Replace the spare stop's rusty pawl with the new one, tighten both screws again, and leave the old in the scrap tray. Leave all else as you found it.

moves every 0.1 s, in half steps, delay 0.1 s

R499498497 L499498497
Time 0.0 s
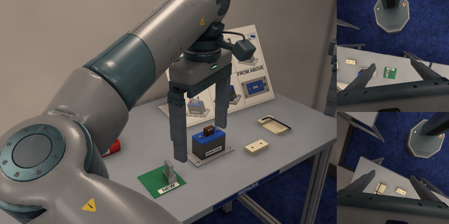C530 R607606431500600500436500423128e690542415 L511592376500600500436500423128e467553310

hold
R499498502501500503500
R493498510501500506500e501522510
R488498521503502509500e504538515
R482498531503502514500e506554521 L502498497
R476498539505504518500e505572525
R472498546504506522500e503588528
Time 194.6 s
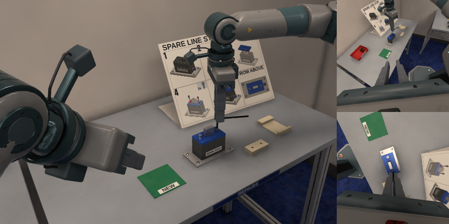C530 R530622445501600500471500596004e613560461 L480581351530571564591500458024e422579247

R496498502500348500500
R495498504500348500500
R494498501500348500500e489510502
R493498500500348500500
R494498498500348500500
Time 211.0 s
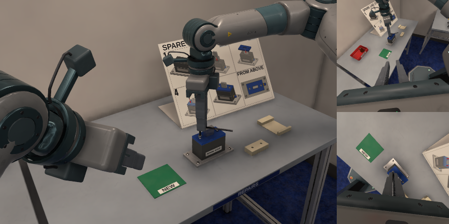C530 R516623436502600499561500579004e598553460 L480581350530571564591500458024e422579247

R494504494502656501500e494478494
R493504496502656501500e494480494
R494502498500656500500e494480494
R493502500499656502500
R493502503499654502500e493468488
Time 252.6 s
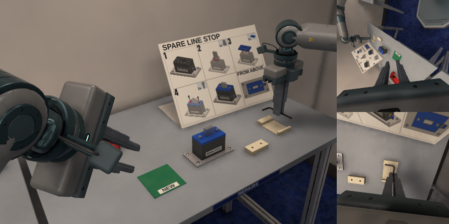C530 R584640476501600499585500552004e664577446 L480581352529571564470571436024e422578247

hold
R499502497502500501500
hold
hold
hold
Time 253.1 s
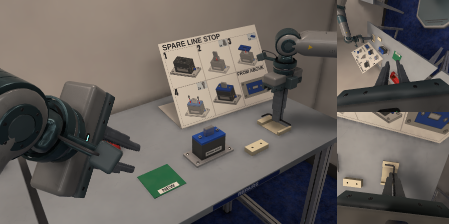C530 R584643476500600499585500552004e664578446 L480581352529571564470571436024e422578247

hold
R501496498
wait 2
R503504499
R504510498
R504514498
R503512499
R501508498
hold
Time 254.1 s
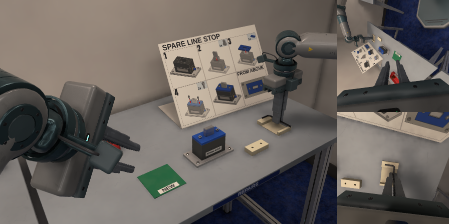C530 R585645476500600499585500552004e664579445 L480581352529571564470571436024e422578247

hold
hold
R501496498500500500517
hold
hold
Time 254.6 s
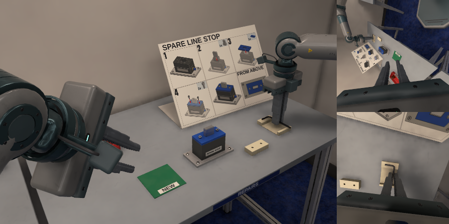C530 R585646476500600499585500552021e664579445 L480581352529571564470571436024e422578247

hold
R499494497
R499478497
R499458497
R499430497
R499410497
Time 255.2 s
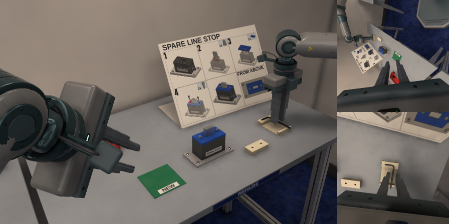C530 R584642476500600499585500552021e664578445 L480581352529571564470571436024e422578247

R499394497
R501386496
R502382497
R502388497
R502418497
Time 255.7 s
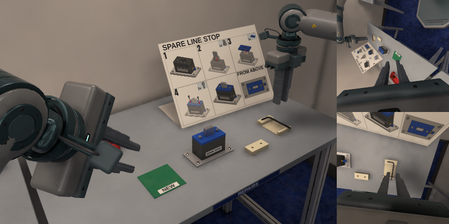C530 R584621476500600499585501552021e662574447 L480581352529571564470571436024e422578247

R501454496
hold
hold
R501498498
hold
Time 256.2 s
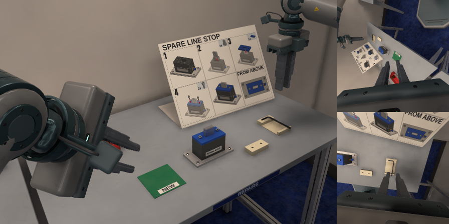C530 R584613476500600499585500553021e661572447 L480581352529571564470571436024e422578247

hold
hold
hold
hold
hold
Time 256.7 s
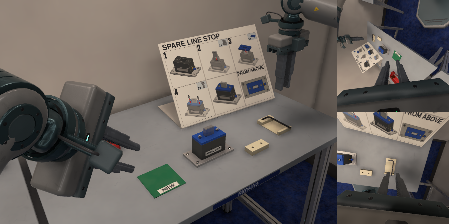C530 R584613476500600499585500552021e661572447 L480581352529571564470571436024e422578247

hold
hold
hold
hold
hold
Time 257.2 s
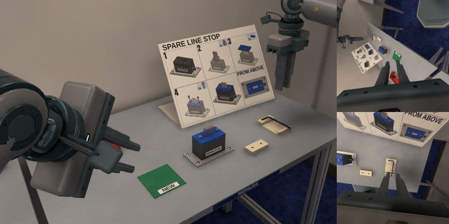C530 R584613476500600499585500552021e661572447 L480581352529571564470571436024e422578247

done
